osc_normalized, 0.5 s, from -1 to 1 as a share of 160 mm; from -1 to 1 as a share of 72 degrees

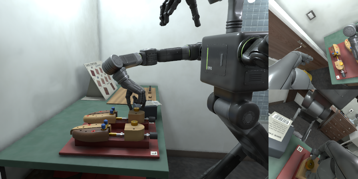R 456 5 103, 0 0 -100, -97 24 0, 20, tips 14 22 124, 15 71 125, 6 44 74, -10 40 66, -22 40 59. L 358 226 445, 0 0 -100, -100 -10 0, 96, tips 15 12 123, 21 -106 124, 4 -106 125, -13 -107 122, -28 -104 102. Base. Camera 589 769 361, -15 -96 -22, -99 16 0

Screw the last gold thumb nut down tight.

[-0.002, 0.000, 0.001, 0.001, 0.003, -0.030, 0.71, 0.002, 0.021, 0.000, 0.001, -0.029, 0.000, 0.000, 0.000, 0.000, 0.000, 0.000, 0.000, 0.000, 0.000, 0.000, 0.000, -0.002, 0.000, 0.000, 0.000, 0.000, -1.00, 0.000, 0.000, 0.000, 0.000, 0.000, 0.000, 0.000, 0.000, 0.000, 0.000, 0.000, 0.000, 0.000, 0.000, 0.000, 0.000, 0.000, 0.000]
